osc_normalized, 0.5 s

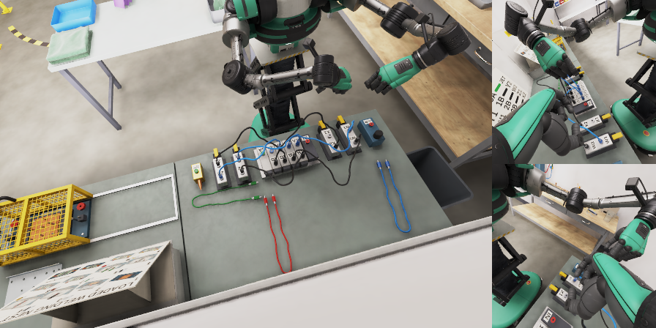R 448 -41 357, -31 -2 -95, -9 100 1, 12, tips 17 28 107, 17 66 108, 6 43 74, -10 40 66, -21 39 59. L 504 112 355, -26 1 -97, 4 100 0, 11, tips 17 -29 106, 17 -66 108, 6 -43 74, -10 -40 66, -21 -39 59. Base. Camera 944 -456 992, -45 7 -89, 33 94 -9

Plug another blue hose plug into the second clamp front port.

[0.000, 0.000, 0.000, 0.000, 0.000, 0.000, 0.76, 0.000, 0.000, 0.000, 0.000, 0.000, 0.000, 0.000, 0.000, 0.000, 0.000, 0.000, 0.000, 0.000, 0.000, 0.000, 0.000, 0.000, 0.000, 0.000, 0.000, 0.000, 0.77, 0.000, 0.000, 0.000, 0.000, 0.000, 0.000, 0.000, 0.000, 0.000, 0.000, 0.000, 0.000, 0.000, 0.000, 0.000, 0.279, 0.871, -0.190]
